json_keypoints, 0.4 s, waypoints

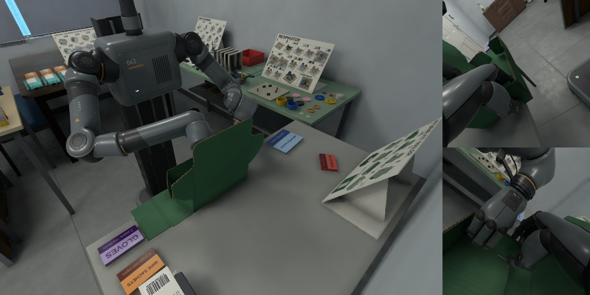R 526 75 892, 2 20 -98, 1 98 20, 32, tips 17 22 124, 26 73 125, 6 69 122, -15 71 121. L 447 103 832, 0 0 -100, 0 100 0, 5, tips 16 -38 123, 25 -59 124, 6 -60 123, -14 -61 120. Base. Camera 1012 -361 1458, -62 48 -62, 64 77 -4
{"right": {"points": [523.9, 50.9, 1009.2, 525.8, 49.8, 886.5, 526.3, 100.5, 896.9], "thumb": [16.9, 22.4, 123.6], "index": [25.9, 72.6, 124.6], "middle": [5.6, 68.7, 121.9], "ring": [-14.8, 71.3, 121.2]}, "left": {"points": [446.9, 102.8, 952.4, 446.7, 115.7, 832.4, 446.8, 90.5, 832.4], "thumb": [15.9, -37.6, 122.6], "index": [24.6, -58.9, 124.4], "middle": [5.6, -59.8, 122.6], "ring": [-13.8, -60.7, 120.0]}, "base": [0.0, 0.0, 0.000]}

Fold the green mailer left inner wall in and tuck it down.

{"right": {"points": [526.3, 51.3, 993.3, 526.5, 46.0, 870.5, 527.3, 98.7, 879.9], "thumb": [17.0, 22.5, 123.6], "index": [25.6, 71.0, 124.5], "middle": [5.6, 75.4, 126.8], "ring": [-15.2, 71.2, 121.3]}, "left": {"points": [448.4, 102.9, 953.9, 448.0, 113.0, 833.9, 448.1, 93.0, 833.9], "thumb": [17.4, -46.4, 119.5], "index": [24.6, -52.1, 122.0], "middle": [5.6, -56.0, 120.7], "ring": [-13.8, -59.9, 119.7]}}
